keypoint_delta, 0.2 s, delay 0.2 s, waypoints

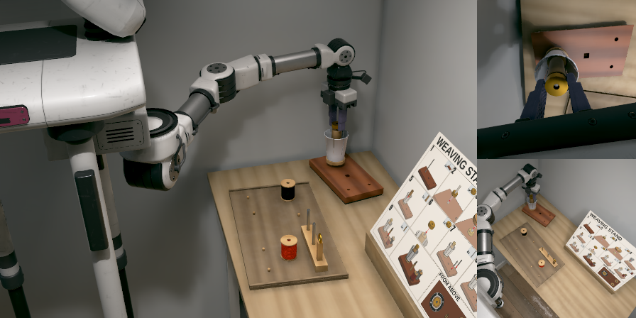R 259 854 1629, 0 100 0, 50 0 -87, 31. Base. Camera 1857, -2 51 86, 100 4 0

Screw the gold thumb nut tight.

R500499501490500504509500495 B500500500
